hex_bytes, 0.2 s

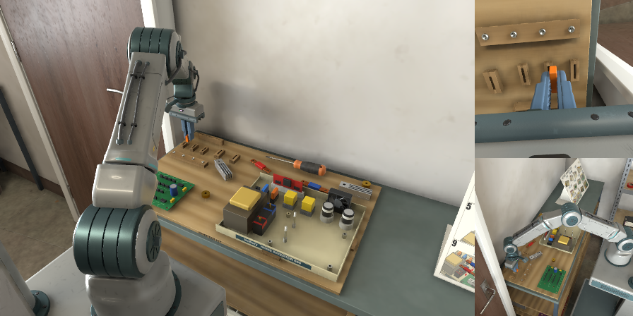R -179 631 1038, -1 100 0, -87 -1 50, 8. Base. Camera 702, -1 57 82, 100 2 0

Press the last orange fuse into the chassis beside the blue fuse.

8B65C77B7800800800FFF800800800
